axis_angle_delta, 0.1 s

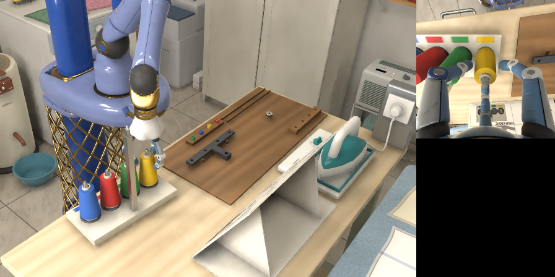R 434 -233 115, 0 0 -100, 61 79 0, 54, tips 0 -35 147, 31 18 146, -31 17 147. Base. Camera 1142 -930 916, -47 65 -59, 79 61 4

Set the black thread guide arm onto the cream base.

position: 0.4 0.9 4.0; rotation: -0.42 -0.90 0.12 0.1; gripper: 5.0; thumb: 0.0 0.3 -0.1; index: -0.3 -0.1 -0.1; middle: 0.3 -0.2 0.0
base: 0.0 0.0 0.0
